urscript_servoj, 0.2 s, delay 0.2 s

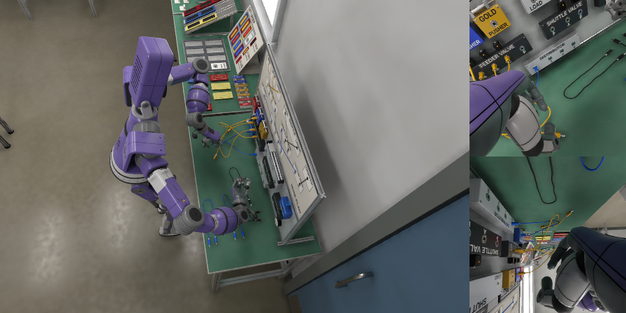R joints 80 68 -108 82 9 62 -95, 455 -226 232, 52 76 39, -32 60 -73, 6, tips 18 32 106, 18 62 107, 6 44 74, -10 41 66. L joints 93 32 -110 137 34 -81 112, 315 10 163, -10 -13 -99, -99 9 9, 12, tips 18 -28 107, 18 -66 108, 7 -44 74, -10 -40 66. Torso joints 525. Base. Camera 153 -886 1576, 17 50 -85, 98 -19 8
servoj([1.3960, 1.1819, -1.8766, 1.4345, 0.1656, 1.0778, -1.6567]) # right
rq_move(238) # right
set_thumb([0.018, 0.032, 0.106]) # right
set_index([0.018, 0.062, 0.107]) # right
set_middle([0.006, 0.044, 0.074]) # right
set_ring([-0.010, 0.041, 0.066]) # right
servoj([1.6254, 0.5581, -1.9206, 2.3827, 0.5995, -1.4129, 1.9549]) # left
rq_move(224) # left
set_thumb([0.018, -0.028, 0.107]) # left
set_index([0.018, -0.066, 0.108]) # left
set_middle([0.007, -0.044, 0.074]) # left
set_ring([-0.010, -0.040, 0.066]) # left
set_torso([0.525])
set_base([0.000, 0.000, 0.0000])

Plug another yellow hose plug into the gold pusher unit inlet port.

servoj([1.3954, 1.1814, -1.8765, 1.4335, 0.1661, 1.0786, -1.6572]) # right
rq_move(237) # right
set_thumb([0.017, 0.031, 0.107]) # right
set_index([0.018, 0.063, 0.108]) # right
set_middle([0.006, 0.044, 0.075]) # right
servoj([1.6012, 0.5753, -1.9657, 2.3823, 0.5283, -1.3472, 1.8886]) # left
rq_move(223) # left
set_ring([-0.010, -0.040, 0.065]) # left
set_base([0.000, 0.000, -0.0002])
